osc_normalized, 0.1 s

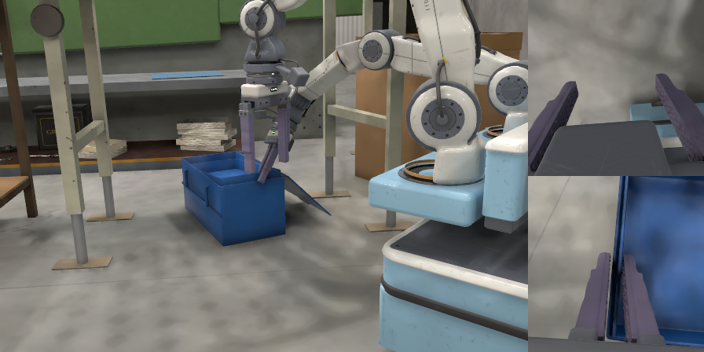R 884 -47 175, 8 56 -82, 90 -40 -18, 12. L 551 300 343, 0 0 -100, 0 -100 0, 80. Camera -80 1011 580, 64 -72 -27, -75 -66 -3

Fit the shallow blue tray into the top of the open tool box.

[-0.009, 0.004, -0.033, -0.020, -0.054, 0.001, 0.75, 0.000, 0.000, 0.000, 0.000, 0.000, 0.000, -1.00]
